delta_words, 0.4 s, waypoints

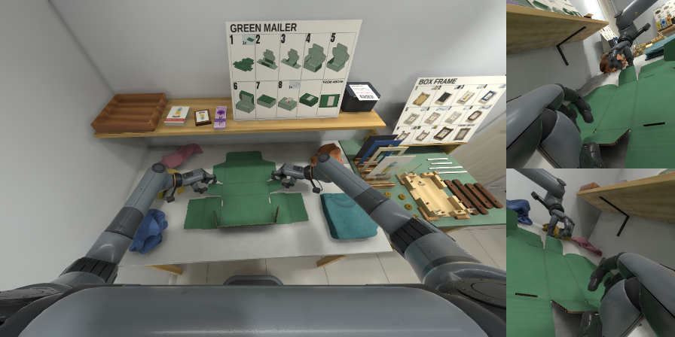R 119 677 431, -49 87 -1, -79 -43 44, 16, tips 18 24 105, 26 70 109, 6 44 75, -13 40 66. L -199 678 408, 49 87 5, -72 43 -55, 16, tips 18 -24 106, 26 -69 109, 6 -44 75, -13 -40 67. Base. Head 0 53. Camera 715, 0 80 60, 100 0 0

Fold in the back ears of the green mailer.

R left 22 up 16 near 2 tipright 3 close 2t500501502i500500500m500500499r500500500 L right 22 up 15 tipleft 3 close 1t499500502i500500500m500500499r500500500 B500500500
